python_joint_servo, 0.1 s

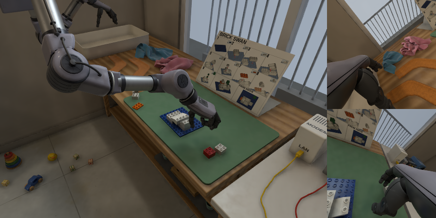R joints -16 46 87 18 -43 51, 388 -610 88, 0 0 -100, 80 -60 0, 54, tips 15 12 124, 24 81 125, 5 82 125, -11 40 66, -27 38 59. L joints -1 3 135 3 -97 3, 414 280 262, 0 0 -100, -100 0 0, 96, tips 15 12 123, 26 -105 124, 5 -106 125, -16 -106 122, -40 -102 103. Torso joints 545. Base. Camera -88 -1041 631, 46 66 -60, 82 -57 -1
right.servo_j([-0.287, 0.809, 1.519, 0.308, -0.759, 0.888])
right.gripper.move(0.054)
right.move_thumb(0.015, 0.012, 0.124)
right.move_index(0.024, 0.081, 0.125)
right.move_middle(0.005, 0.082, 0.125)
right.move_ring(-0.011, 0.040, 0.066)
right.move_little(-0.027, 0.038, 0.059)
left.servo_j([-0.017, 0.059, 2.355, 0.045, -1.691, 0.045])
left.gripper.move(0.096)
left.move_thumb(0.015, 0.012, 0.123)
left.move_index(0.026, -0.105, 0.124)
left.move_middle(0.005, -0.106, 0.125)
left.move_ring(-0.016, -0.106, 0.122)
left.move_little(-0.040, -0.102, 0.103)
torso.move(0.545)
base.move(0.000, 0.000, 0.000)

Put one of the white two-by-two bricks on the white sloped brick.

right.servo_j([-0.222, 0.781, 1.457, 0.245, -0.831, 1.003])
right.move_index(0.023, 0.082, 0.125)
